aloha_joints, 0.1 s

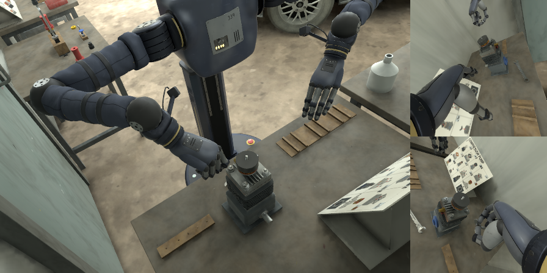R joints 106 81 -98 116 99 -56 -5, 480 -301 286, 2 3 -100, 76 64 3, 2, tips 18 34 106, 19 58 108, 7 44 65, -10 41 58, -21 41 52. L joints 86 57 -87 126 84 -43 9, 440 75 248, 3 -19 -98, -47 87 -18, 96, tips 15 14 122, 21 -109 123, 4 -109 124, -13 -109 121, -28 -107 100. Torso joints 689. Base. Camera 896 -456 894, -63 25 -74, 52 84 -16
[1.501, 0.993, -1.526, 2.194, 1.467, -0.755, 0.165, 1.00, 0.015, 0.014, 0.122, 0.021, -0.109, 0.123, 0.004, -0.109, 0.124, -0.013, -0.109, 0.121, -0.028, -0.107, 0.100, 1.844, 1.405, -1.717, 2.023, 1.731, -0.984, -0.096, 0.02, 0.018, 0.034, 0.106, 0.019, 0.058, 0.108, 0.007, 0.044, 0.065, -0.010, 0.041, 0.058, -0.021, 0.041, 0.052, 0.689, 0.000, 0.000, 0.000]

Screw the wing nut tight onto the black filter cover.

[1.501, 0.994, -1.526, 2.194, 1.467, -0.755, 0.165, 1.00, 0.015, 0.015, 0.122, 0.021, -0.108, 0.123, 0.004, -0.109, 0.124, -0.013, -0.110, 0.121, -0.028, -0.107, 0.099, 1.843, 1.336, -1.695, 2.028, 1.738, -0.990, -0.068, 0.00, 0.017, 0.036, 0.105, 0.018, 0.054, 0.107, 0.007, 0.044, 0.065, -0.011, 0.042, 0.057, -0.021, 0.041, 0.053, 0.689, 0.000, 0.000, 0.000]
